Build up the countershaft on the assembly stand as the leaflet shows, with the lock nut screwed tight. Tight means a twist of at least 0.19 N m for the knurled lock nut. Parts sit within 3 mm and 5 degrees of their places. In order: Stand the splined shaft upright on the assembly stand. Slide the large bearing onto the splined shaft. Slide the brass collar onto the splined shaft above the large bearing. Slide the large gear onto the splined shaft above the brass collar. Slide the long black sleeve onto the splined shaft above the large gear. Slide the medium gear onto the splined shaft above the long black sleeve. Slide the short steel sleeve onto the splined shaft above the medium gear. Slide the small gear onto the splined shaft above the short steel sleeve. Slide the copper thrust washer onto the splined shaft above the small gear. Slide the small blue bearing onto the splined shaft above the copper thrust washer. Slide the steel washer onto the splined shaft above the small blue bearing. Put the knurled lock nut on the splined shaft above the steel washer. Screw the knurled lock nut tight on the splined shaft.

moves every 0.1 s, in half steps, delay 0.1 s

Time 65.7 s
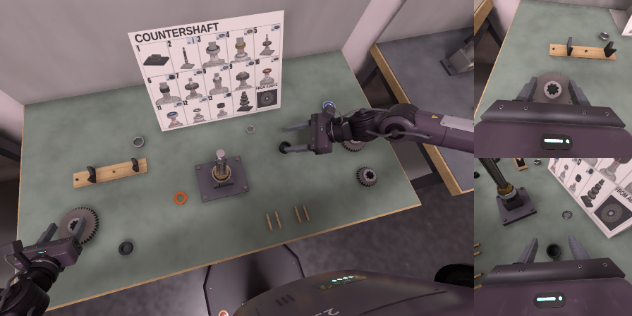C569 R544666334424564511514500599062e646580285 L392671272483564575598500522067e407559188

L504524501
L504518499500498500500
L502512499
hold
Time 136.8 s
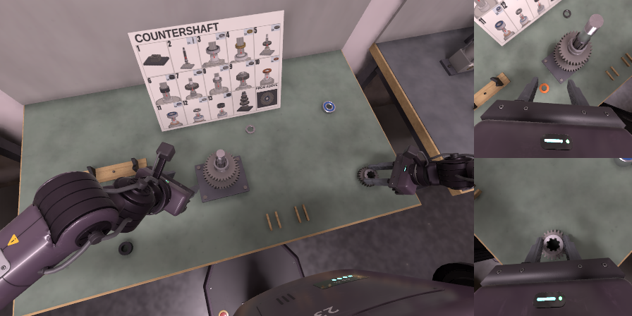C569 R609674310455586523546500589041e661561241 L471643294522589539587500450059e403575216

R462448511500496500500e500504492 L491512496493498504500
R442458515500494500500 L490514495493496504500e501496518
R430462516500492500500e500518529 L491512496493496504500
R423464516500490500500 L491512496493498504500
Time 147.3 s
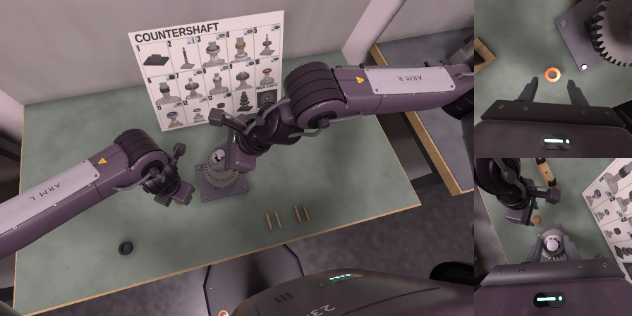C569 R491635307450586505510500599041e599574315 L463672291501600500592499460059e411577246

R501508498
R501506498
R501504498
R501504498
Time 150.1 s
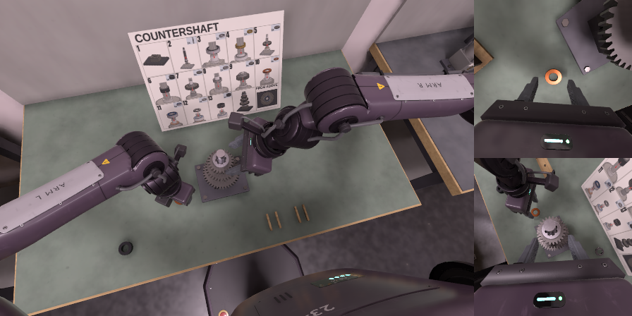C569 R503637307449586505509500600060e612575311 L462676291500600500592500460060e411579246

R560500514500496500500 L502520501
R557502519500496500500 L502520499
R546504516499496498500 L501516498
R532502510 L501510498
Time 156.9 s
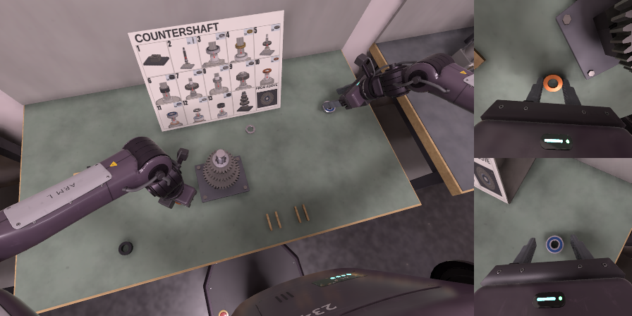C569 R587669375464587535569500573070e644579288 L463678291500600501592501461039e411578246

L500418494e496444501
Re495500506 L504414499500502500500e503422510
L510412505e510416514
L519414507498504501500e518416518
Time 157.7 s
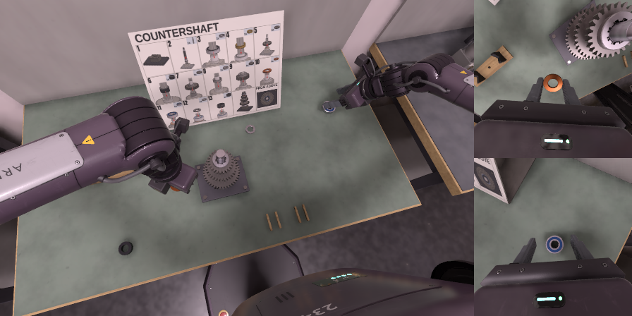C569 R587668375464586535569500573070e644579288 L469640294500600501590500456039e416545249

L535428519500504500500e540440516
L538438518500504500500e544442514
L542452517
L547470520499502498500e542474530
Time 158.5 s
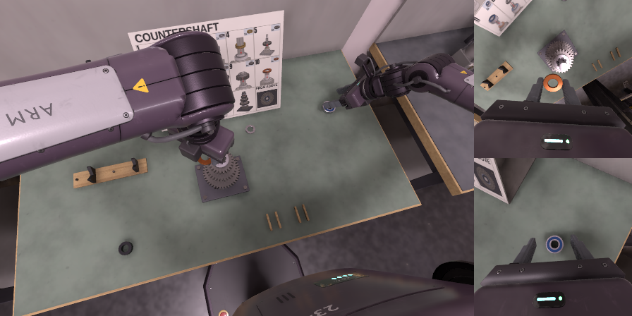C569 R587669375464586535569500573070e644579288 L489623304500600500588500453039e434531260

L534508511
L518512503
L504512499
hold
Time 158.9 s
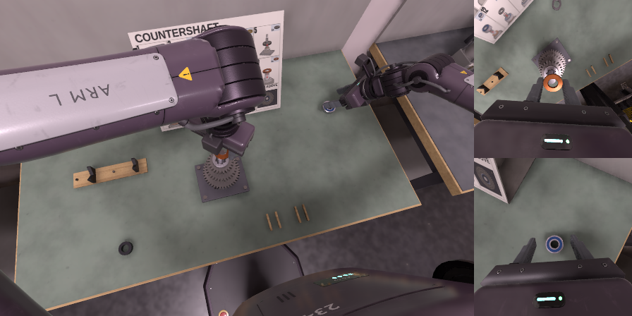C569 R587669375464586535569500573070e644579288 L495625307501600500588500453039e438532264

hold
hold
hold
hold
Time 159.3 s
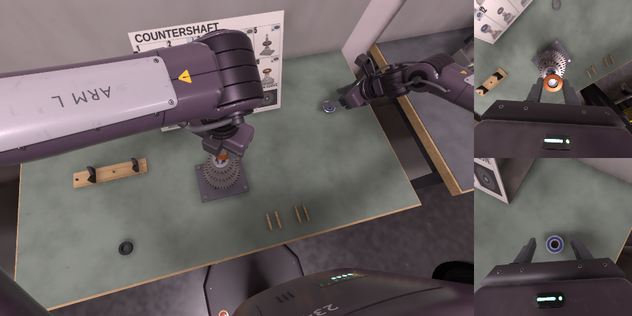C569 R587669375464586535569500573070e644579288 L495625307501600500588500453039e437532264

L497500497
L494500495
hold
hold
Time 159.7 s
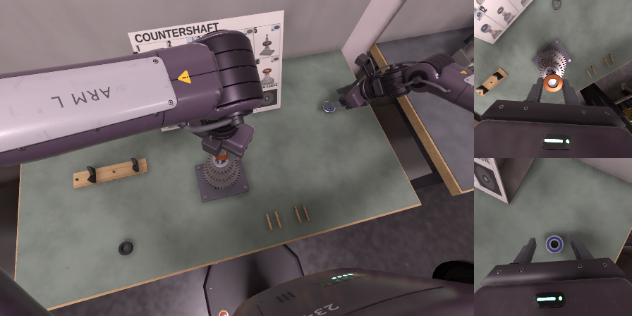C569 R587669375464586535569500573070e644579288 L494626307501600500588500453039e437532264

hold
L498500499
L496502499
L496502499
L496502499
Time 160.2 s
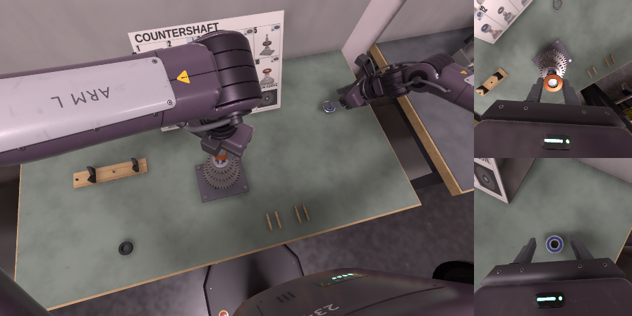C569 R587669375464586535569500573070e644579288 L494626307501600500588500453039e437532264

L496502499
L497504497501500502500
hold
L497502497
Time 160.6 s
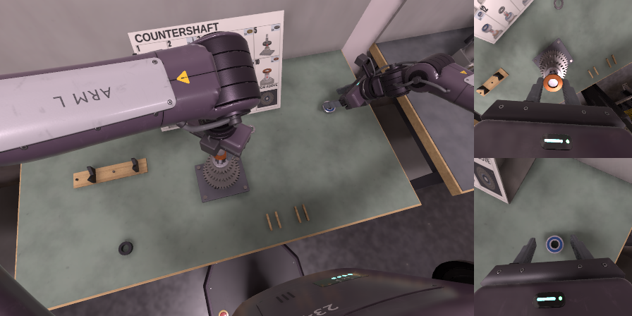C569 R587669375464586535569500573070e644579288 L494627307500600500588500453039e437533264

hold
hold
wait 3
L499500496
L499502496
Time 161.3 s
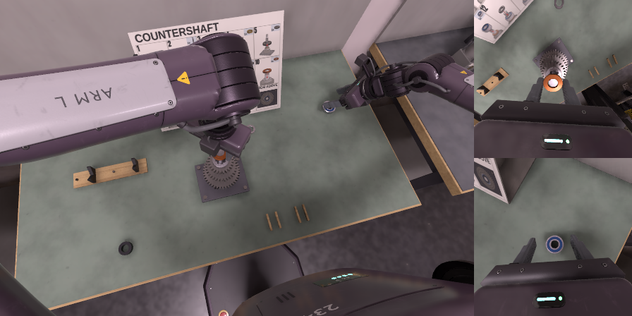C569 R587669375464586535569500573070e644579288 L493627307500600500588500453039e437533264

L499504498
L498504501
L498502499
hold
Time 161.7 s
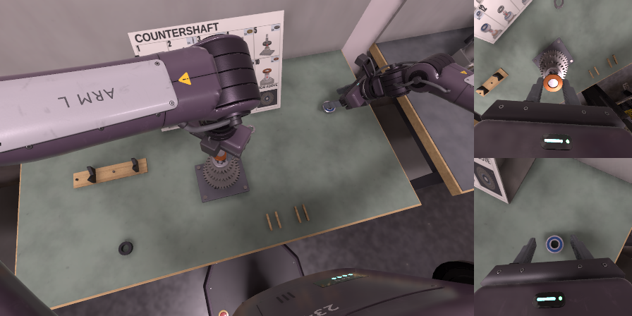C569 R587669375464586535569500573070e644579288 L494628307500600500588500453039e437533265

hold
L498502499
hold
hold
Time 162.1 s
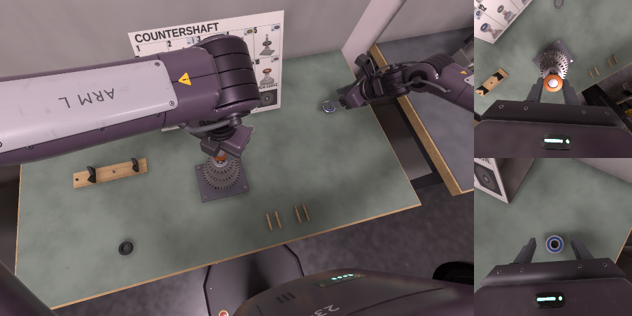C569 R587669375464586535569500573070e644579288 L494628307500600500588500453039e437533265

L498500499
L498502499
L498506499
L498508499
L497506497
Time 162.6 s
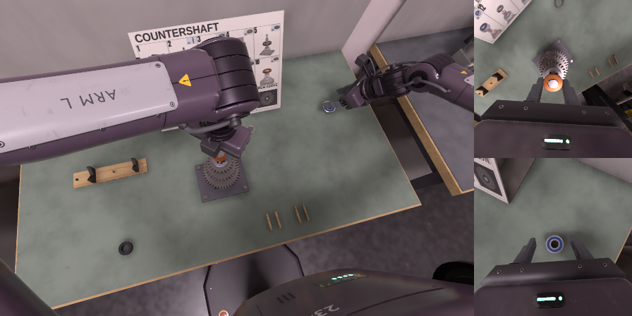C569 R587669375464586535569500573070e644579288 L493629307500600500588500453039e437534265

L497506497
L497506497
L499504496
hold
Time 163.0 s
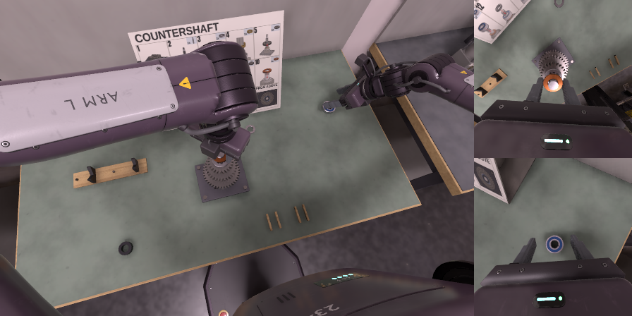C569 R587669375464586535569500573070e644579288 L493631307500600500588500453039e437535265

hold
hold
L498502499
L498506499
L498510499
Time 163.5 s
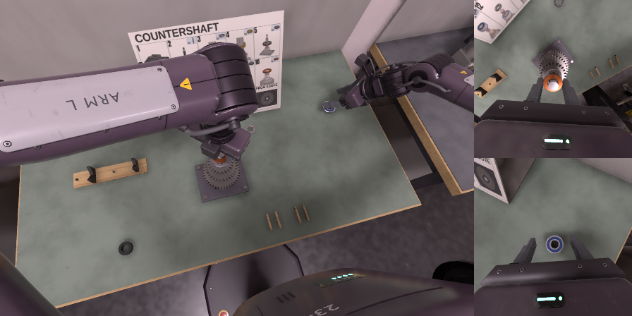C569 R587669375464586535569500573070e644579288 L494631307500600500588500453039e437535266

L497514497
L497514497502500499500
L499514496
L499512498
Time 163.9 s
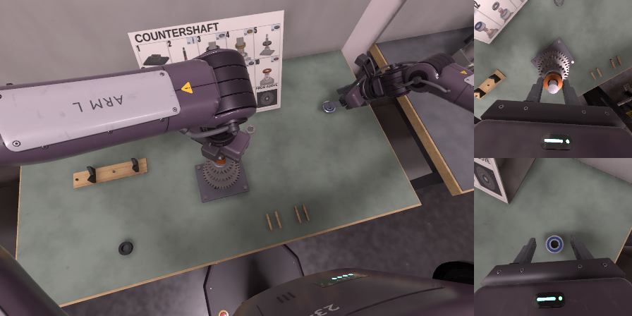C569 R587669375464586535569500573070e644579288 L494634307500600501588500453039e437537266

L498510499
L497508497
L497508497e505500503
L497508497
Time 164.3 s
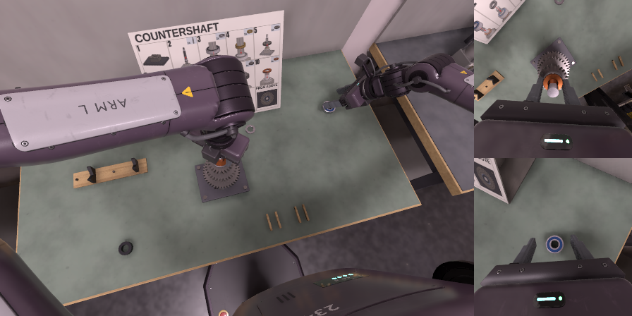C569 R587669375464586535569500573070e644579288 L494637307500600501588500453039e437537267

L497506497
L498508499
L498510499
hold
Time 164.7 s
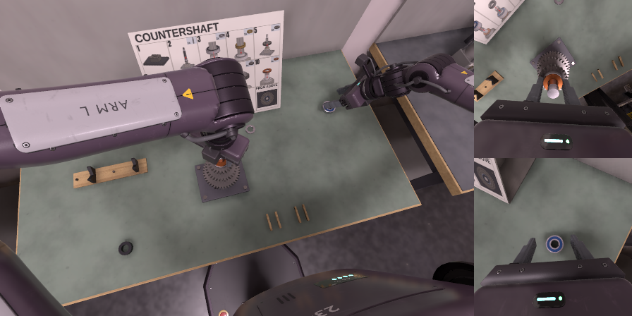C569 R587668375464586535569500573070e644579288 L494637307500600501588500453039e437537267

hold
L498504499
L498500499500500500518
L498498499
hold
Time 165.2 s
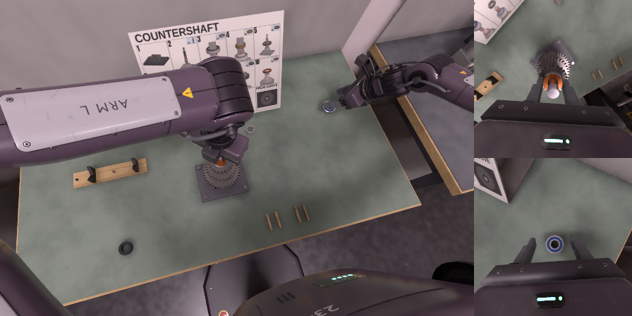C569 R587669375464586535569500573070e643579288 L494637307501600500588500453039e437537267

hold
hold
hold
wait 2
R499500496 L494496487
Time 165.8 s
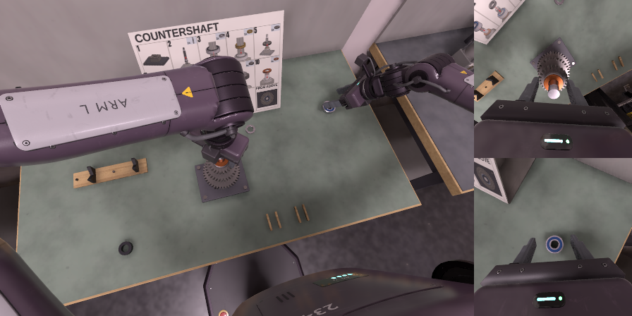C569 R587669375464586535569500573070e644579288 L494637307500600501588500453057e437537267

R499502496 L488492474
R499504496 L479488464
R498504499 L471488456500496500500
R499504498 L459494451500488500500
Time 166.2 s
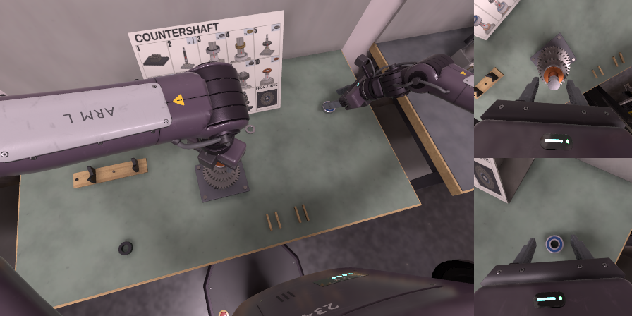C569 R587670375464586535569500573070e643579289 L490635302500600501588500453057e432536262

R499504498500500500503 L450500450500480500500
R500506500 L444506451500474500500
R500506500 L444512456500468500500e458512454
R499506498 L443514460500466500500
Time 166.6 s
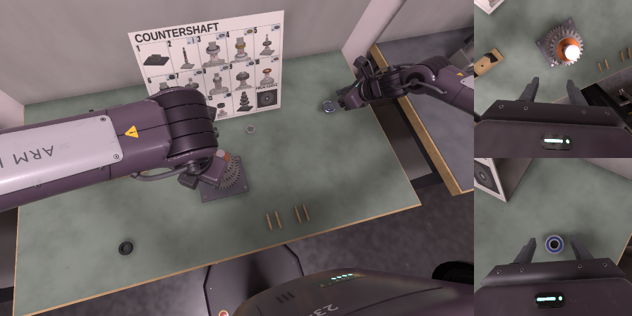C569 R587671375464587534569500573070e643580289 L480636291500600501595500469057e421539251

R499504498500500500503 L443514462498468501500
R499504498500500500495 L446514464498468501500
R499506498 L448514465500468500500
R499506496 L448518465500468500500
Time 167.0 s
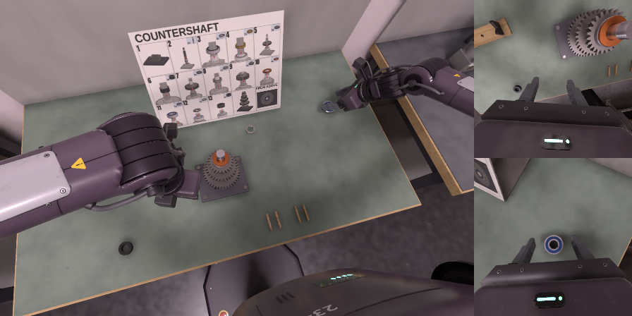C569 R587673375464587534569500573068e642581289 L468639283500600501600500494057e412544239

R499504496 L448520465500466500500
R499504496 L453522466500466500500e475526451
R499504498 L457524465500468500500
R499504498 L457526465500468500500
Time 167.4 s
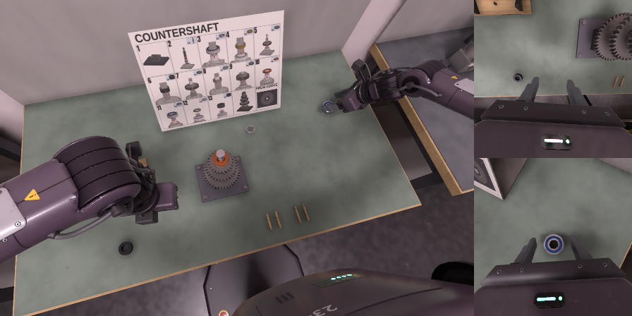C569 R587674375464587534569500573068e642581290 L457644276501600501598499520057e406551226

R499506496 L457528467498468501500
R501506496 L458526470500468500500
R501506498 L459526474501466502500e490542451
R501506498 L461530474501466502500
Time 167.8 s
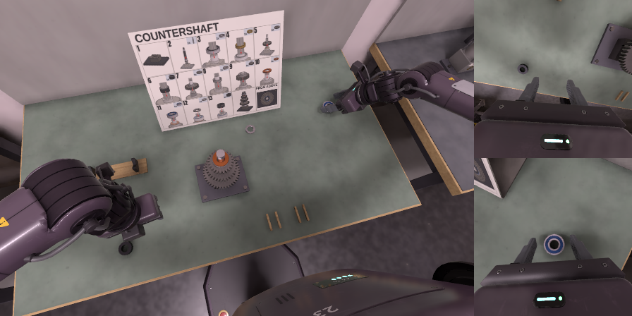C569 R587676375464587534569500573068e642582290 L448650269501600501590499544057e403560213

R501504498500500500503 L461532472500468500500
R501506498 L461534472500468500500
R499508498 L463536473500468500500
R499506498 L464534475500468500500
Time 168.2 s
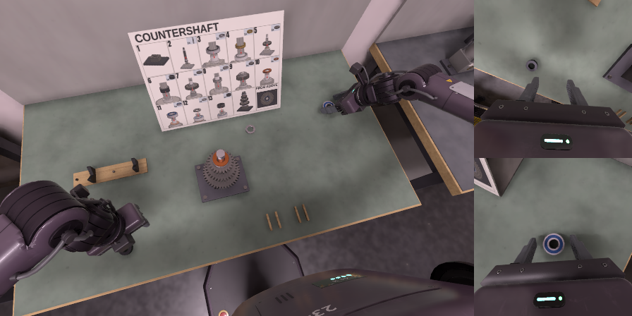C569 R587678375464587534569500573068e641583290 L439658264500600501576499565057e403568202

R501506498500500500503 L464532475500468500504
R501506498500500500495 L465532473501468502500e507512467
R501506498 L465532471501468502500
L471528477500474500500e504504478
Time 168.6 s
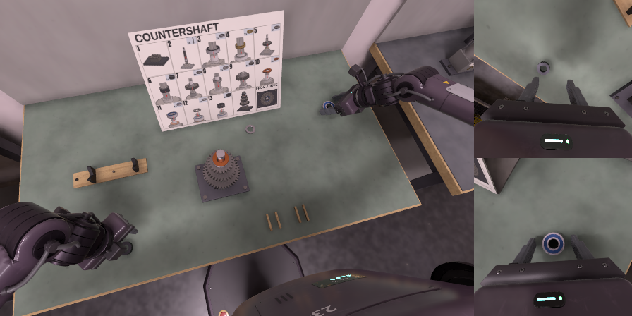C569 R587679375463587534569500573071e641583291 L431665258500600501558499582057e405573192

R501502498500500500505 L479520483500482500504
L487508491500490500497
hold
hold
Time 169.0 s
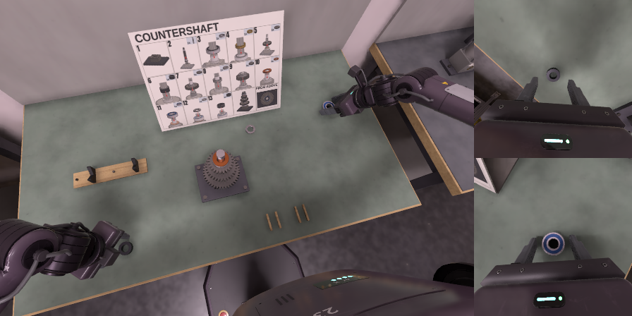C569 R587680375463587534569500573066e641583291 L427669255500600500547500588061e406573190

L502500499500500500507
hold
hold
hold
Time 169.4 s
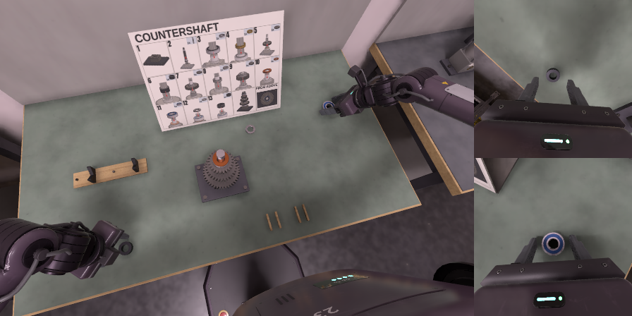C569 R587680375463587534569500573066e641583291 L427669255500600500547500588058e406573190

hold
L501498498
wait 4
R501500498
hold
hold
R501498498
hold
hold
hold
R500498500500500500460
R500498500500500500460
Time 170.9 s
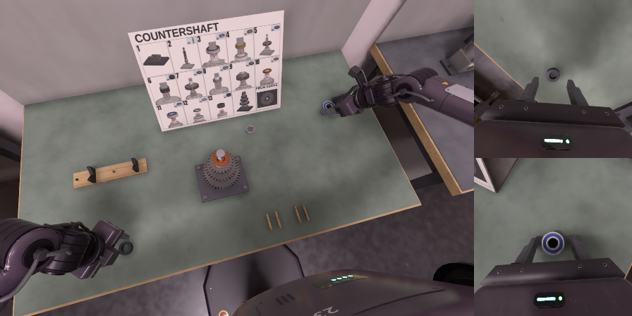C569 R588680375464587534569500573066e641583291 L427669255500600500547500588058e406573190

R499498498500500500460
hold
hold
R499498498502500499460
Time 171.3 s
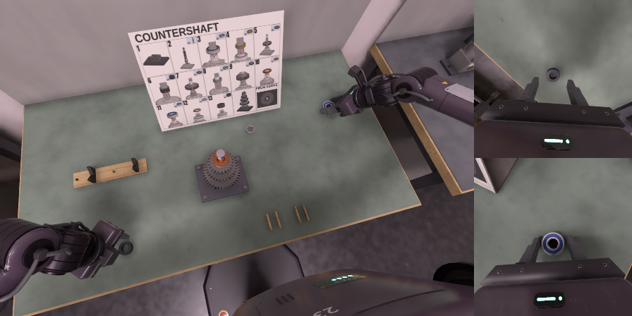C569 R587680375464587534569500573046e641583291 L427669255500600500547500588058e406573190

R499500498502500499490
R499500498500500500490
R501500498500500500490 L502500499
hold
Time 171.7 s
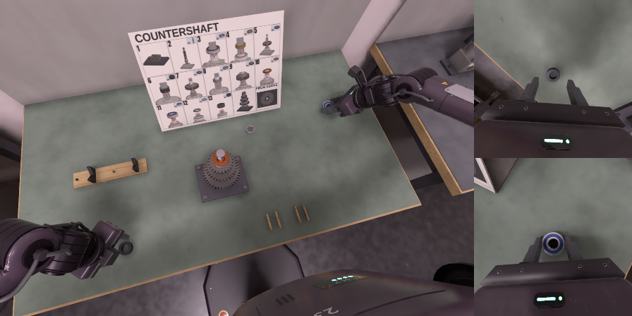C569 R587680375464587534569500573046e641583291 L427669255500600500547500588058e406573190

L501498498
hold
hold
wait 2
R500488500
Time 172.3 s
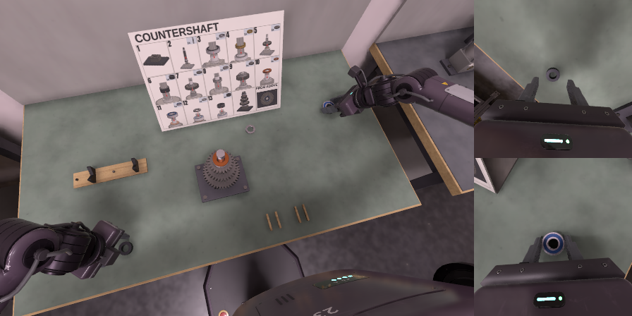C569 R587680375464587535569500573046e641583291 L427669255500600500547500588058e406573190

R498476501
R492456500500498500500
R482444495500496500500
R465440481501492502500
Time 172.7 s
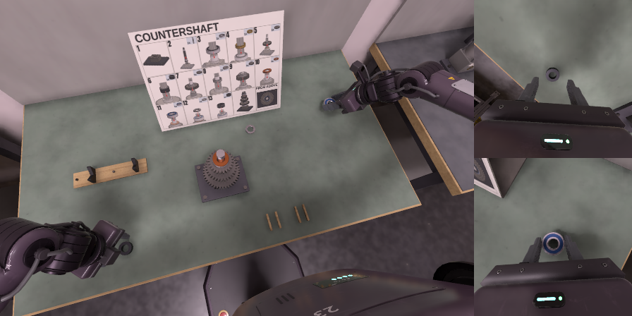C569 R586672375463587534568500574046e642580290 L427669256500600500547500588058e406573190

R448446465500486500500
R438450458500484500500
R433450455500482500500
R435452454500482500500
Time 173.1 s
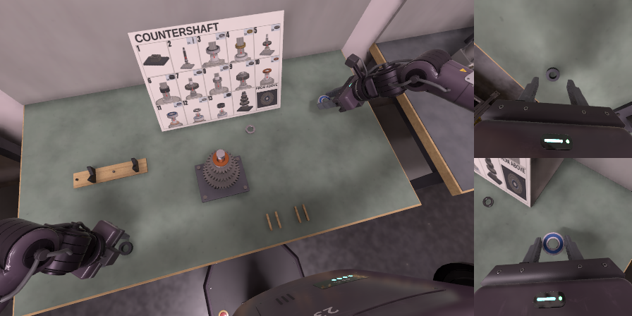C569 R573661366460587530559500581046e644577288 L427669255500600500547500588058e406573190

R439454453500482500500
R439454453500482500500
R437454454501482502500
R439456453499482502500
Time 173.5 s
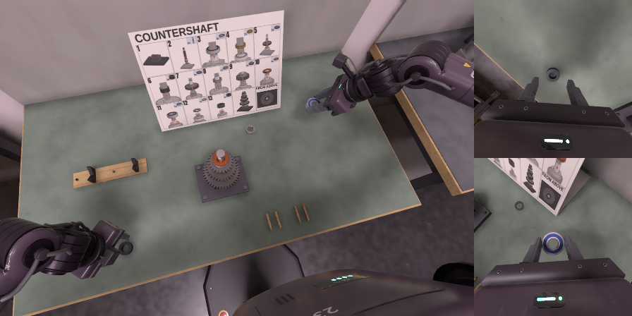C569 R559651356456586524547499588046e643575289 L427669255500600500547500588058e406573190

R442458452498482501500
R442458452500482500500e485486519
R438458451500484500500
R440458451500486500500
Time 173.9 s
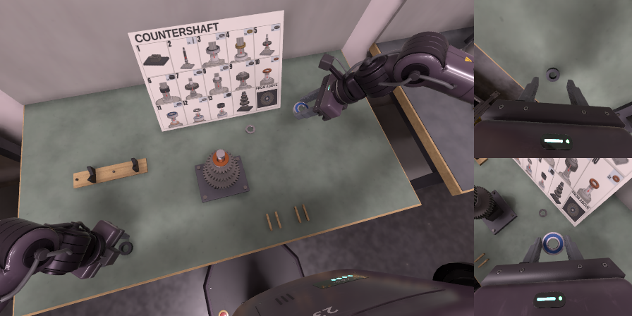C569 R545642346453587518535500594046e640573293 L427669255500600500547500588058e406573190

R440458451500484500500
R440458451500484500500
R438458449500486500500
R438458451500486500500
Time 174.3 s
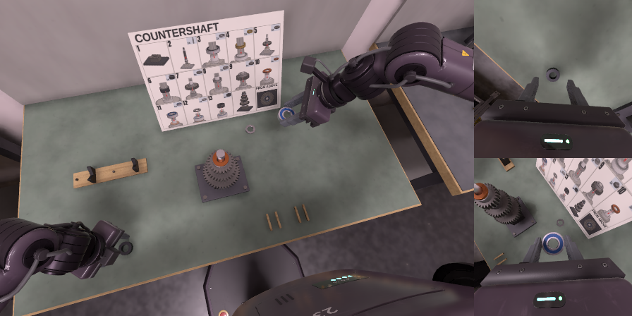C569 R531633335452587513524500597046e634571299 L427669255500600500547500588058e406573190

R438456451500486500500
R440460451500488500500e457480533
R441464453501490502500
R441468455499490502500
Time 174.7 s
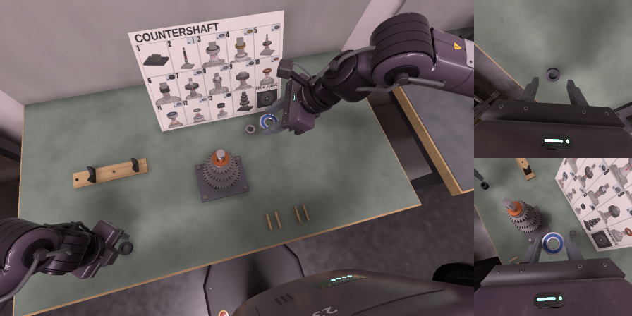C569 R518624324451587508515499599046e625567306 L427669255500600500547500588058e406573190

R444474456498490501500
R444480458500494500500
R442486458501496502500
R443492460
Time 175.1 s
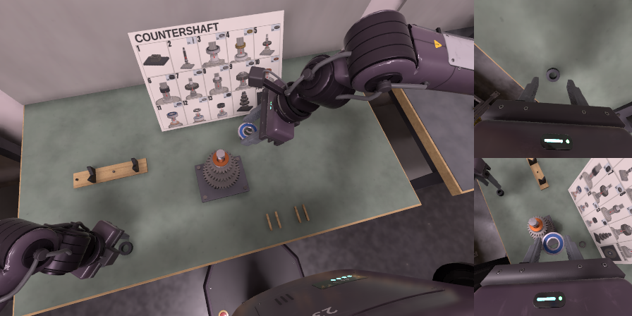C569 R504620315450587505510500600046e612565311 L427669255500600500547500588058e406573190

R444498464
R449506467500500500500
R458510470
R478512481
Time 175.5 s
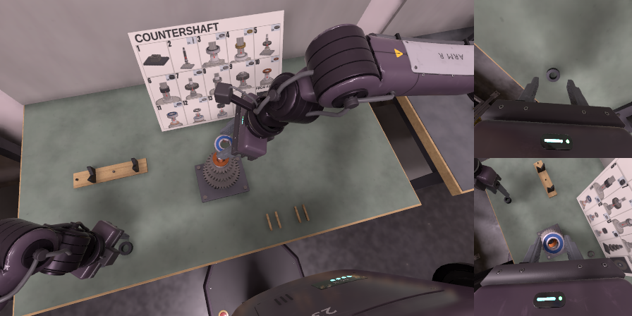C569 R492621308450587505509500600046e600565315 L427669255500600500547500588058e406573190

R498514492
R508508498
hold
hold
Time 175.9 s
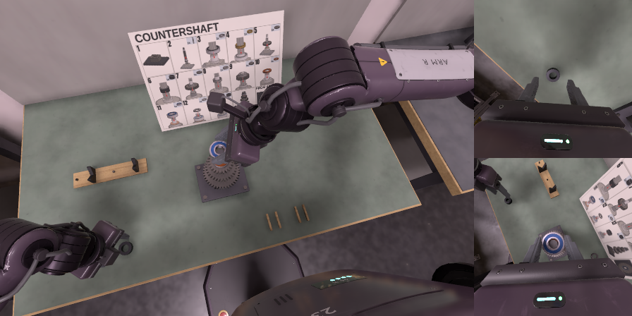C569 R492624307450586505510500600046e599567315 L427669255500600500547500588058e406573190

hold
R499500498
R501504498
R503504497
